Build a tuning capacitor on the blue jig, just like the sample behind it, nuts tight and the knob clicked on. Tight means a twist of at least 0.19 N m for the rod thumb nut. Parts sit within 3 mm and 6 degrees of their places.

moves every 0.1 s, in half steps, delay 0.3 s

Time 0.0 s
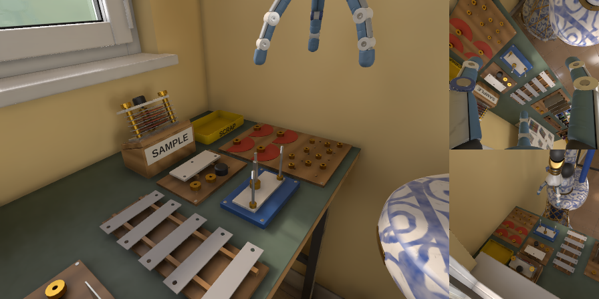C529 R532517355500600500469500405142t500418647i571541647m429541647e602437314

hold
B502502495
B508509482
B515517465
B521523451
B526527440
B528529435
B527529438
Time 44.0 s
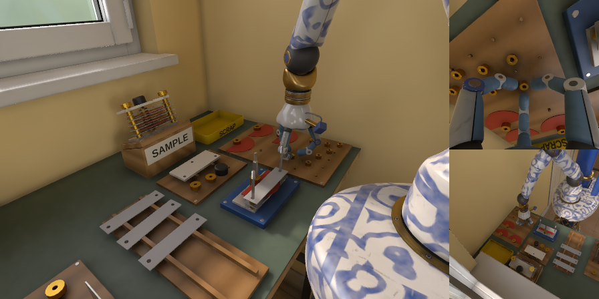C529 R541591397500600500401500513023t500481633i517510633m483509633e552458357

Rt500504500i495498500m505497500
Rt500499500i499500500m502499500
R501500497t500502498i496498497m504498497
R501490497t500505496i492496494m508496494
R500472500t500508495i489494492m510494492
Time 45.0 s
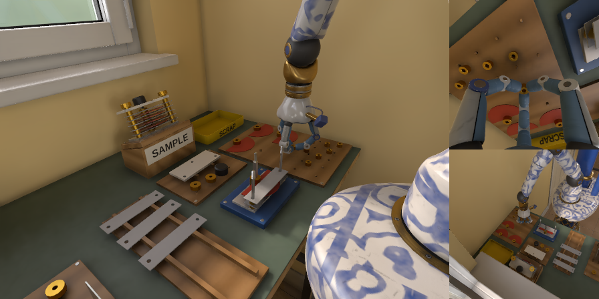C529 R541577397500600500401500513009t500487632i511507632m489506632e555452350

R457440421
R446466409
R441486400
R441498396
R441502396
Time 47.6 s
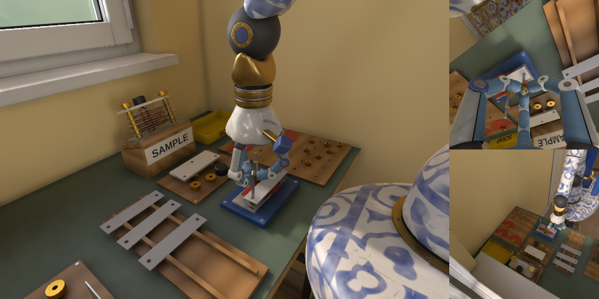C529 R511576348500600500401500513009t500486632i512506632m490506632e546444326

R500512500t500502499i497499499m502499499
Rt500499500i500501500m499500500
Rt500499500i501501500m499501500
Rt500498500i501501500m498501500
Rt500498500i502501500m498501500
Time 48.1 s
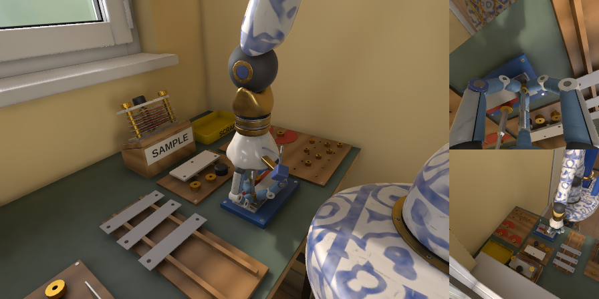C529 R510583348500600500401500513010t500485632i512506632m490506632e541447330

Rt500496500i504502500m497502500
Rm497502500
Rt500498500i502502500m497502500
Rm497502500
R500498500
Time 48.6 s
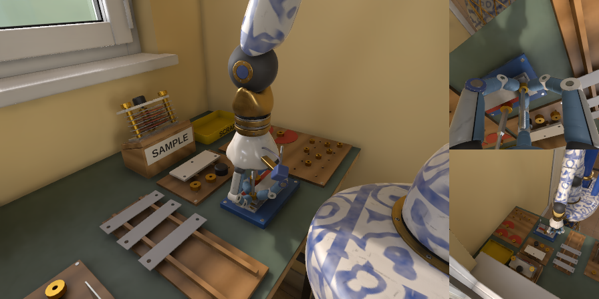C529 R510583348500600500401500513019t500481632i516508632m486508632e541447330

R500486500
R500468500i501501500
R501444497
R502424499
R508420507
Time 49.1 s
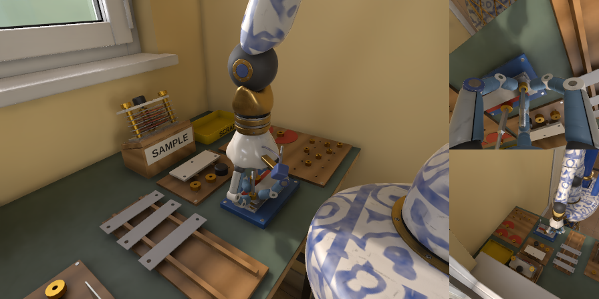C529 R510581348500600500401500513023t500480632i517509632m483510632e544445328

R514428520
R528452541
R544474565
R557490585
R567498593
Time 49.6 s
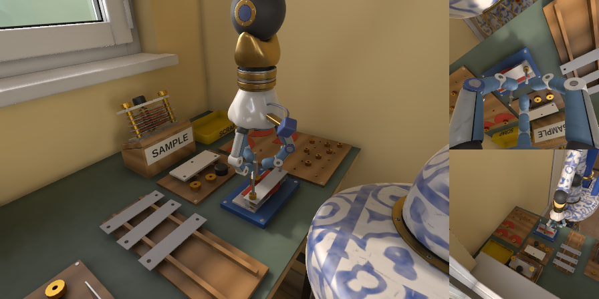C529 R514561352500600500401500513024t500480632i518510632m483510632e558439318

R572500597
R574500601
R576502602
R575506600
R571522593
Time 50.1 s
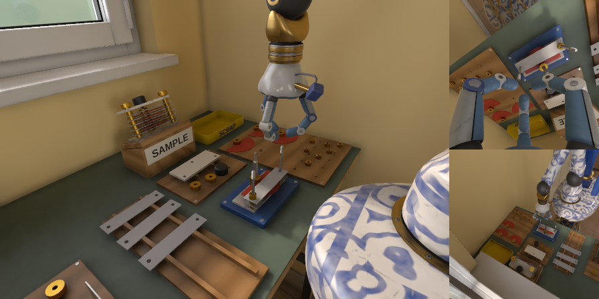C529 R532560377499600499401500513024t500480632i518510632m483510632e560441326

R565542585
R550566571
R534582552
R520578530
R509568516
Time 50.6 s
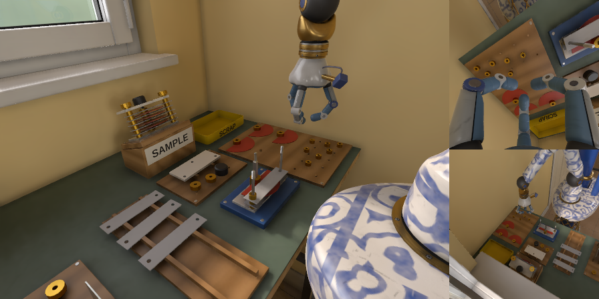C529 R549566399500600499401500513024t500480632i518510632m483510632e560448345

R503548505
R500530500
R499514498
hold
R500500500
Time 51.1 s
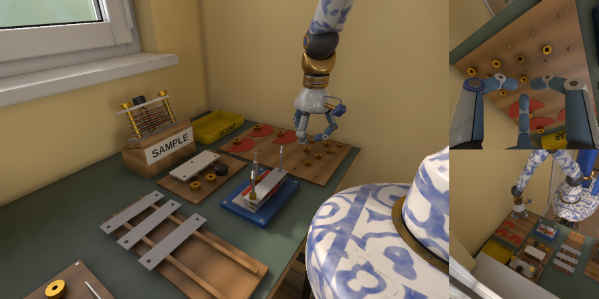C529 R553584405500600499401500513024t500480632i518510632m483510632e559456357

hold
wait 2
R499512503
R500524504
R499528503
R500524500t500503500i498499500m502499500
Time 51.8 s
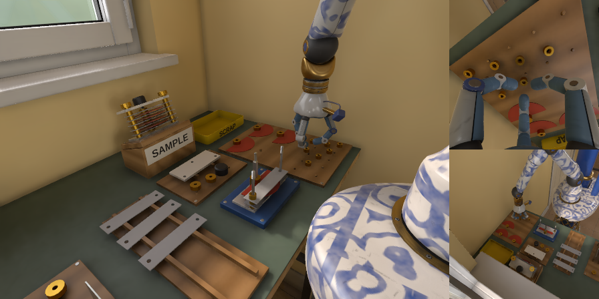C529 R553585405500600500401500513024t500480632i518510632m483510632e558457358

R500516500t500505500i496498500m504498500
R500508500i496498500
R499504498t500504500i496498500m504498500
Rt500504500i496498500m504498500
Ri496498500
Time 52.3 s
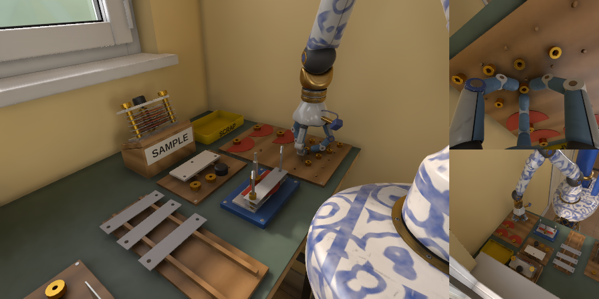C529 R553591406500600500401500513018t500484632i515509632m485509632e558460362

R500498500t500499500i499500500m500499500
R500488500t500502498i496497497m504497497
R501472502t500505496i492495494m508495494
R500442500t500507495i490494492m510495492
R498416497m509495493
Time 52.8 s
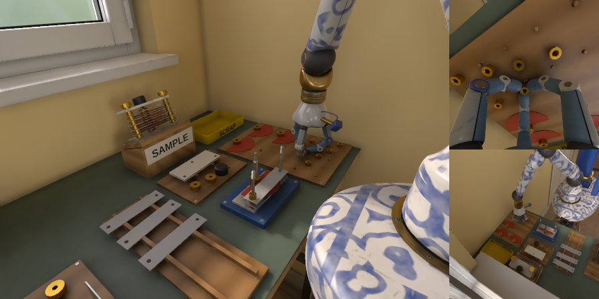C529 R553591405500600500401500513012t500486633i512507633m487507633e558459361

R489402485m509496494
R480400472
R465416451
R452440428
R442466414
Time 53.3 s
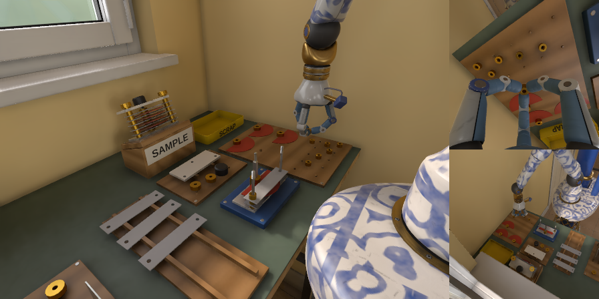C529 R551571403500600500401500513009t500487631i511506632m489506631e560448345

R437486409
R438496411
R446500421
R457512437
R471524457
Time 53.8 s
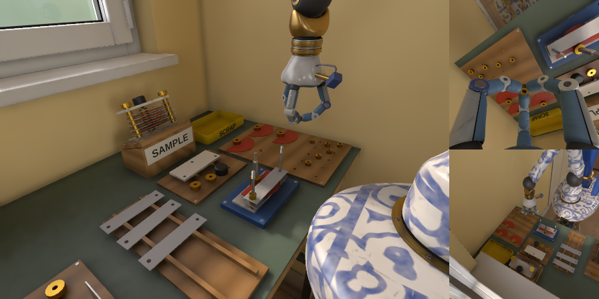C529 R537560383500600501401500514009t500487631i512506632m489506631e560441327

R483526478
R492520491
R499512498
hold
hold
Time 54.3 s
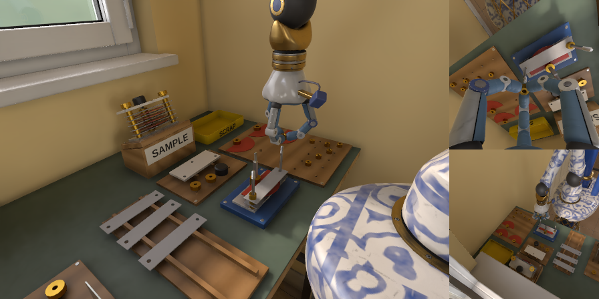C529 R528564370500600500401500513009t500487631i512506632m489506631e558441326

hold
R501502502
R501506502
R501512502
R500518500
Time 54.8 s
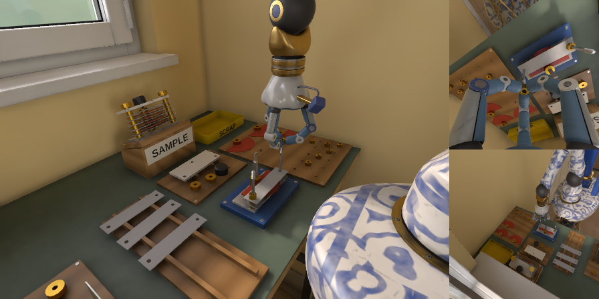C529 R528566370500600500401500513009t500487631i512506632m489506631e558441326

R502530499
R502542499
R503554501
R501558502
R500544500
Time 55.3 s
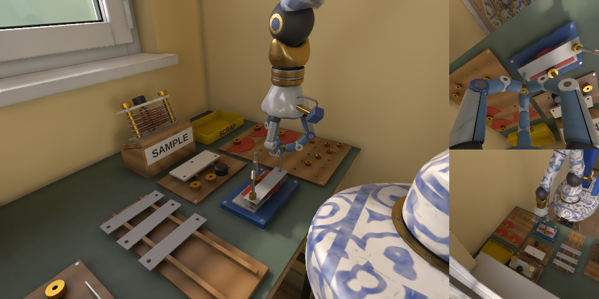C529 R528573370500600500401500513009t500487631i512506632m489506631e554443332

R500526500t500504498i493497496m507496496
R502512499t500501499i497499498m502499498
Rt500499500i501500500m500501500
R500500500t500499500i501500500m499501500
Rt500498500i501501500m499501500
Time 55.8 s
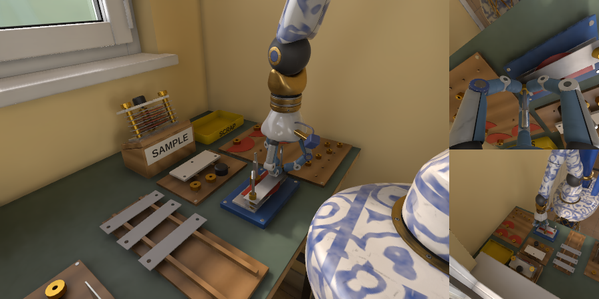C529 R529583371500600500401500513010t500487631i512506632m488506631e549448339

Rt500498500i502501500m498501500
Rt500496500i503502500m497502500
hold
Ri502502500m498501500
Rt500498500m498501500
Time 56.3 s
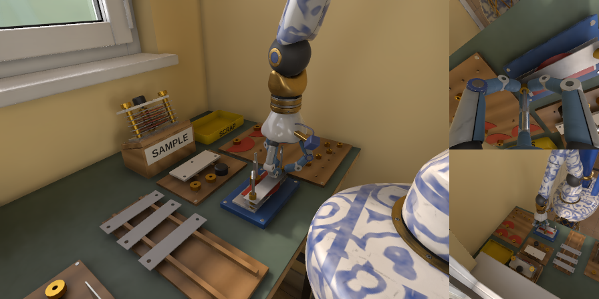C529 R529583371500600500401500513016t500484632i515508632m486508632e549448339

R500498500t500499501m498501501
R500486500t500499501
R500470500
R501444502
R503422505t500497500i503502500m498501500
R500418512t500495500i505503500m496502500
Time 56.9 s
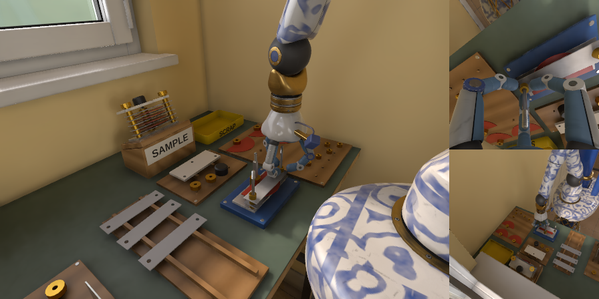C529 R528580371500600500401500513023t500480633i517509632m483510633e551446337

R493428520m496502500
R479450544
R467474567t500499500
R454492588500500500500
R446500602
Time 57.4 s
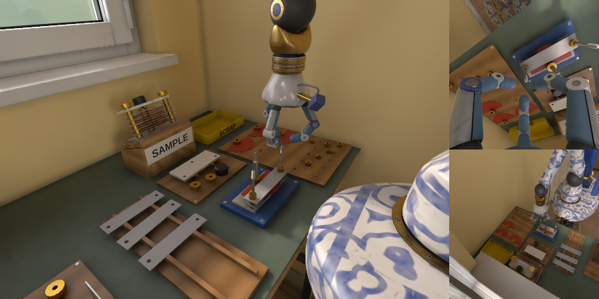C529 R528562374500600500401500513032t500476633i521512632m479512633e558441327

R443504611
R445510610
R450526602
R457546594
R466566574
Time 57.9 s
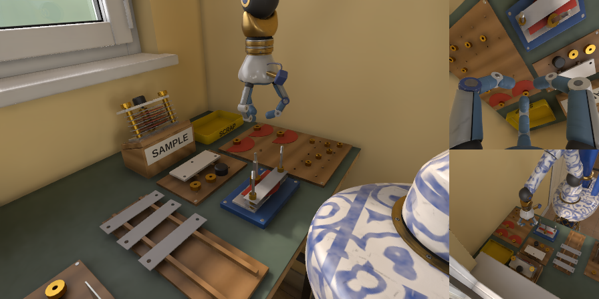C529 R515560400500600499401500513033t500475633i522512632m479512633e547452346

R474578552
R484576528
R493564511
R497542502
R498526501
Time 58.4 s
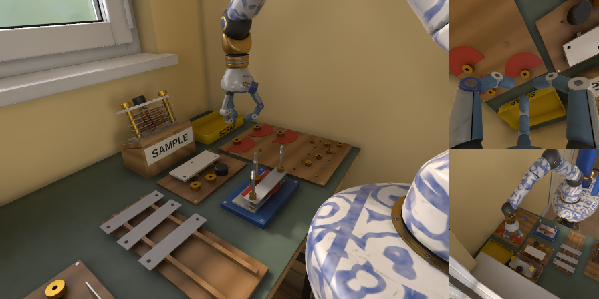C529 R506576420500600499401501513033t500475633i522512632m478512633e538469363

R500514500
hold
hold
hold
R501510497
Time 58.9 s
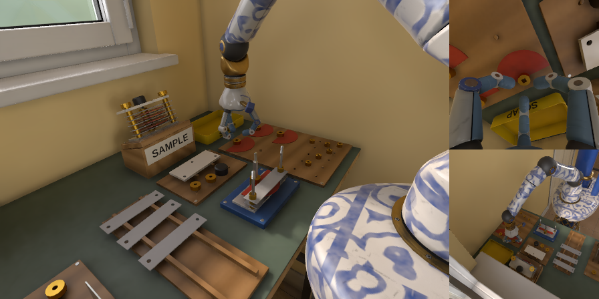C529 R505585421500600500401500513033t500475633i522512632m478512633e537473365

R502522496
R502526496
R502522499t500503500i498499500m503499500
R500514500t500506500i496498500m505498500
R501508502m504497500
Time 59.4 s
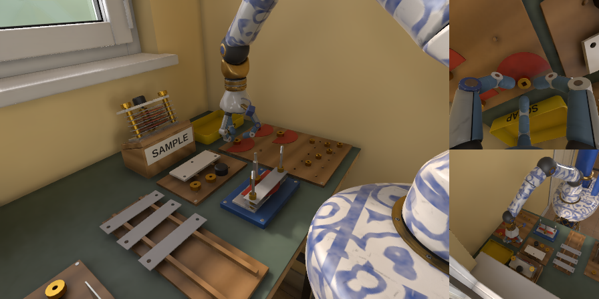C529 R505588421500600500401500513033t500475633i522512632m478512633e536474366

Rt500504500i496498500m504497500
R500500500t500503500i496498500m504497500
Rt500503500i496498500m505497500
Rt500501500i501500500m500500499
Rt500501498i496498497m505498496
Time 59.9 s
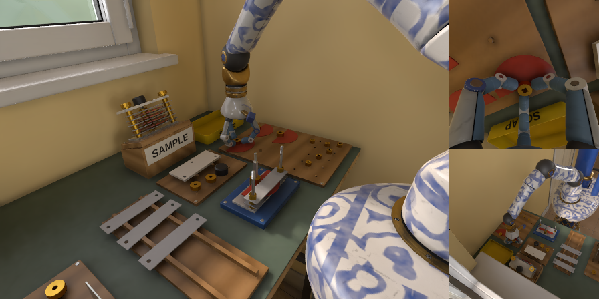C529 R505591421500600500401500513022t500481633i517510632m483509633e536475367

Rt500504496i492495494m509496493
Rt500507495i489494493m512494492
R500498500m510494494
R500486500t500504498i493497497m507496497
R498470501
R499442498m507497496
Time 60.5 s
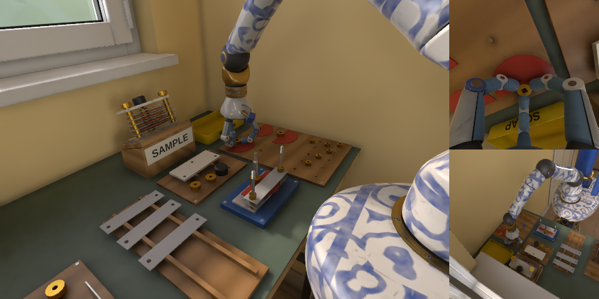C529 R505591421500600500401500513018t500483631i516509631m485508632e536475367

R499418494i493497496
R502402478i492496495m508496495
R503402461t500505497m509496494e517438444
R507418436t500506497i490495494m510495494
R510438409t500506496
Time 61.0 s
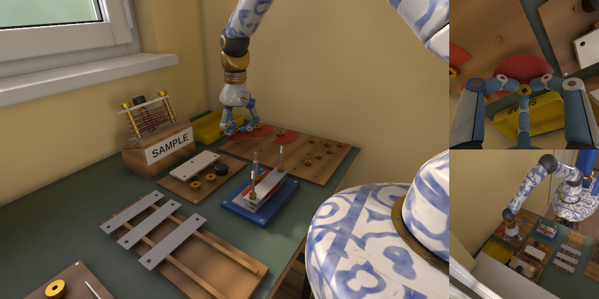C529 R505573419500600501401500513019t500483632i516509632m485508632e539465360

R519466392
R525486382
R524498380
R522500381
R518498391
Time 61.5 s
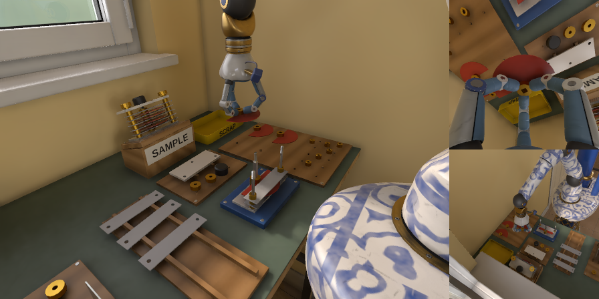C529 R509559394499600501401499513018t500483631i516509632m485508632e546449340

R515500404
R511510427
R508522449
R504524475
R501520490t500503499i493497496m507497496
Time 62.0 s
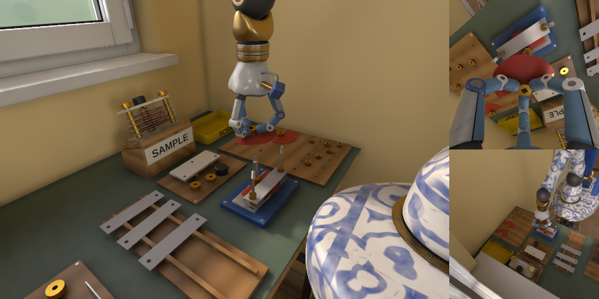C529 R513560369499600501401499513018t500483631i516509632m485508632e554441324

R501512497
R500504500t500503498
hold
hold
R501502502
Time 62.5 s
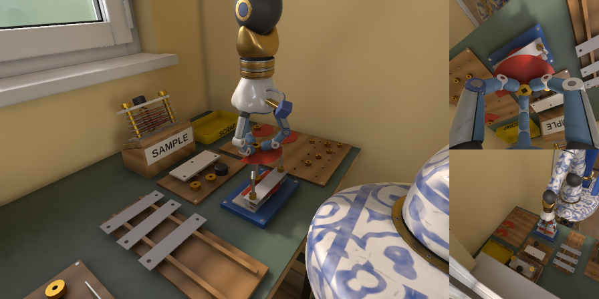C529 R513564364500600500401500513018t500483632i516509632m485508632e553442325

R501504502500498500500
R501510502
R500516500
R500530500
R500542500
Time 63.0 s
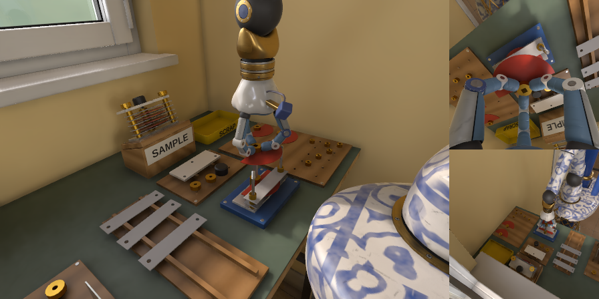C529 R514566364500600500401500513019t500482632i516509632m485508632e552442326

R500552500t500504498m507496496
R500554500t500505498i491496495m508496495
R500542500t500506497i490496494m510495494
R502526499t500505497i492496495m508496495
R502512499t500501499i497499499m503499499
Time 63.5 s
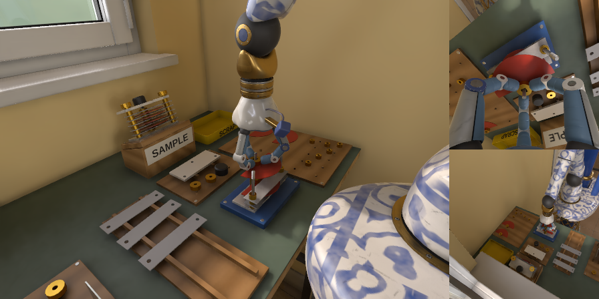C529 R513578364500600500401500512018t500483632i516509632m485507632e545446333

Rt500499500i501500500m499500500
Rt500498500i501501500m499501500
Rt500498500i502501500m499501500
Rt500497500i502501500m498501500
Rt500496500i504502500m495503500
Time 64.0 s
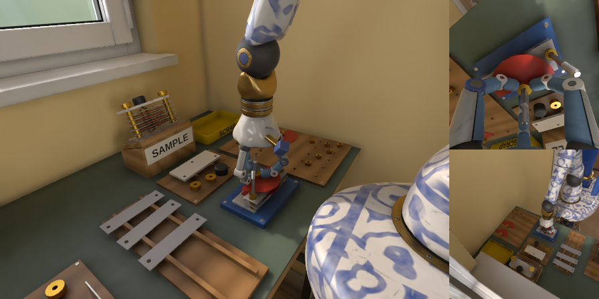C529 R514581364500600500401500512022t500481632i517509632m483508633e543448335

Rt500496500i503502500
hold
Rm499502500
R500496500m500501500
R500484500
R500468500
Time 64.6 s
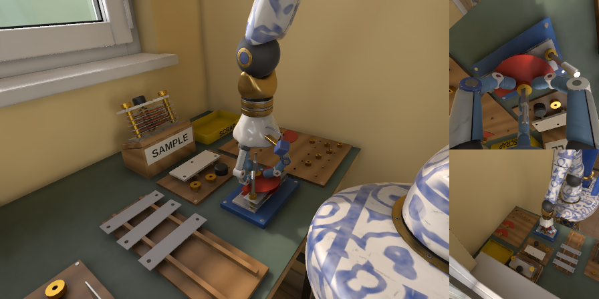C529 R514581364500600500401500512032t500476632i521512632m478511633e543448335

R500442500
R497420499t500497501i503502501m498501500
R487422489500504500500t500492501i507504501m494504500
R471436477499510498500t500493500i506504500
R448460458499520498500
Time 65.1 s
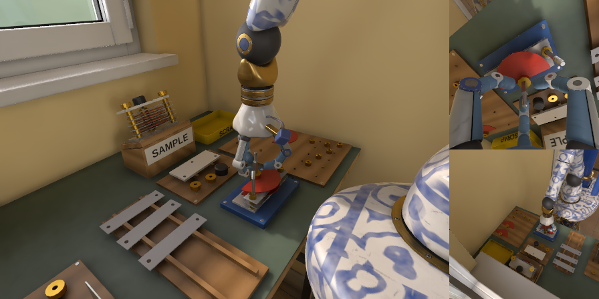C529 R513569364500600500401499512033t500475632i521512632m478512633e550443328

R428480438500530500500
R415494424498534501500
R407502417498536501500
R407514417498538501500
R409528421498536501500
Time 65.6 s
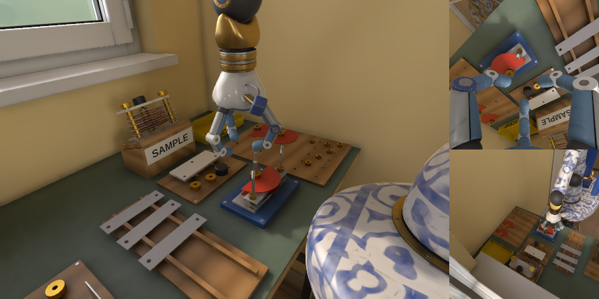C529 R498559351500600501406500533047t500468632i527516633m473516633e549442320

R427552436498528501500
R445574451499522503500
R467576470499514503500
R483568487
R494550497499502503500
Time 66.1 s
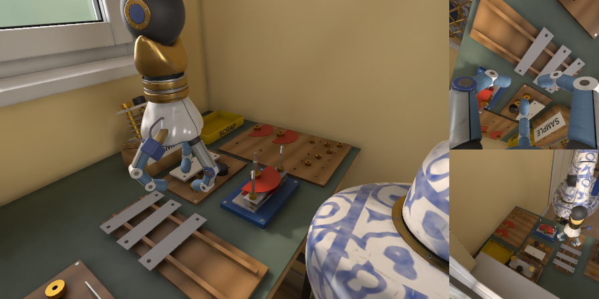C529 R477568333501600500418501558047t500468632i527516633m473516633e531449319

R500530500
R502514499
hold
hold
hold
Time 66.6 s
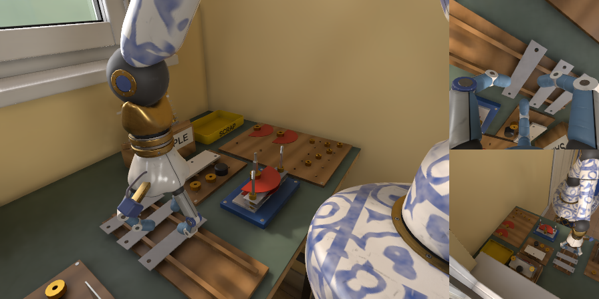C529 R474581330500600500421500562047t500468632i527516633m473516633e522455320

R500514500
R499528498500498500500
R499530498
R500526500
R500520500
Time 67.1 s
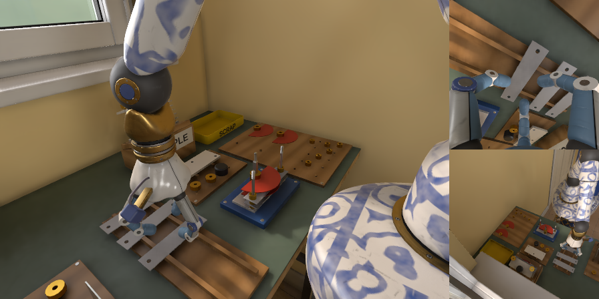C529 R474585330500600500421500561047t500468632i527516633m473516633e520456320

R500510500t500502500i498498500m503498500
Rt500504500i496497500m505497500
R502502499t500504500
Ri496498500m504498500
Rt500502500i499500500m501499500
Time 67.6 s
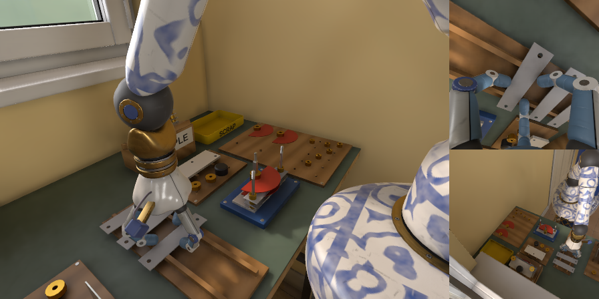C529 R474589330500600500421500561043t500470632i526515632m475515633e518459321

Rt500503499i498499499m502498499
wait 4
R500498500
R500486500
R500468500
R503436501
R506408503
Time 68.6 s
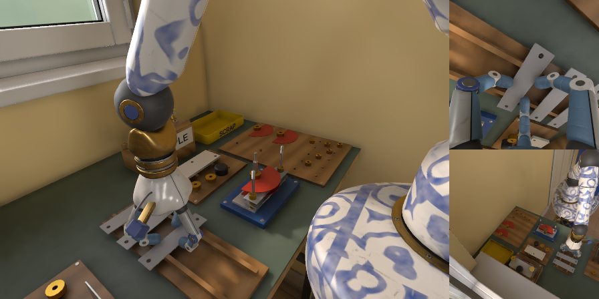C529 R474587330500600500421500561038t500472633i523514632m478514632e518458321

R526400517
R550408536
R575432554
R593456567
R603478575
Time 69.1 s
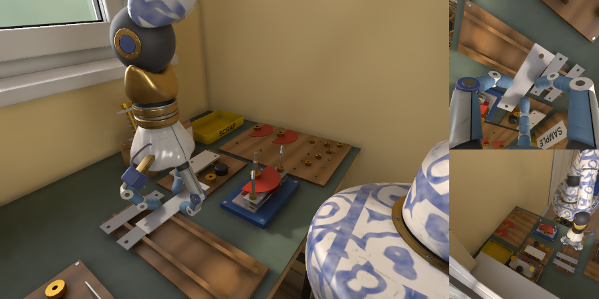C529 R481564335499600500421499561038t500472633i523514632m478514632e536446318

R605494576
R600500570
R589500560
R572508549
R551520538
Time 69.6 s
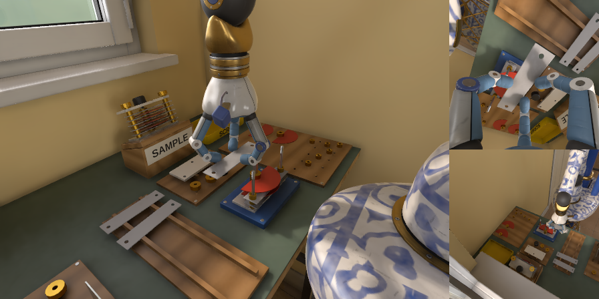C529 R506560352499600500421499561038t500472633i523514632m478514632e554440318

R529524523
R514522508
R505514501
hold
hold
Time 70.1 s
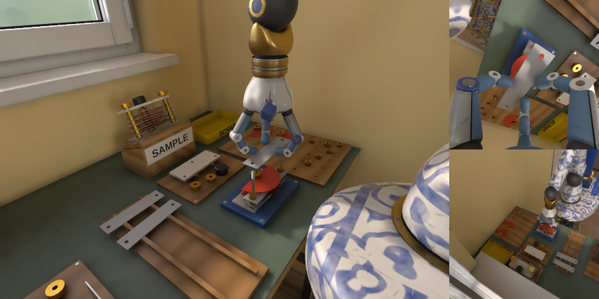C529 R519565360500600500421500561038t500472633i523514632m478514632e555440321

hold
R497504499
R496508500500498500500
R497514502
R500516500
R500510500
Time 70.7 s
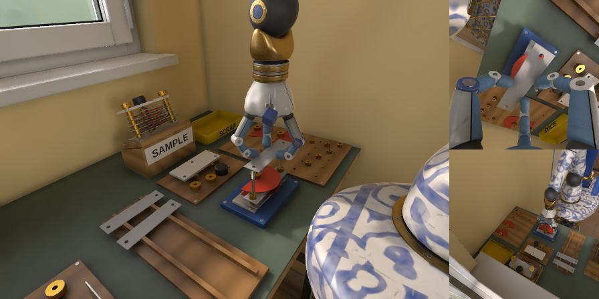C529 R518566360500600500421500561038t500472633i523514632m478514632e554441322

R500504500
hold
hold
R501510502
R501526502
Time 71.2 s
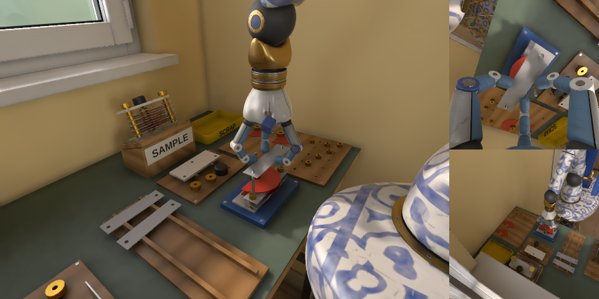C529 R518569360500600500420500560038t500472633i523514632m478514632e552442324

R501542502
R501550502
R500542500
R500528500
R500512500t500501499i500499499m499499499
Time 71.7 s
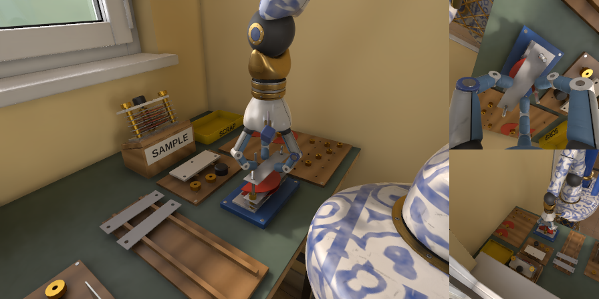C529 R518575360500600500420500560037t500472633i523514632m478514632e547445329

Rt500498500i503501500m496501500
R500500500t500497500i505502500m495502500
Rt500496500i505502501m495503501
Rt500498500
R500496500m498501500
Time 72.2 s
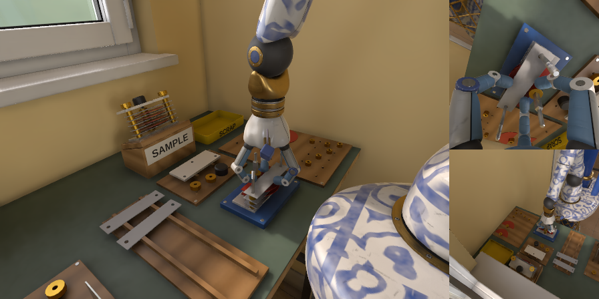C529 R518581360500600500420500560040t500471632i524514632m476514632e544446332

R500486500m499500500
R500470500
R501446502
R504426502t500502500i498499500m503499500
R512426509500498500500t500508500i493496500m507496500
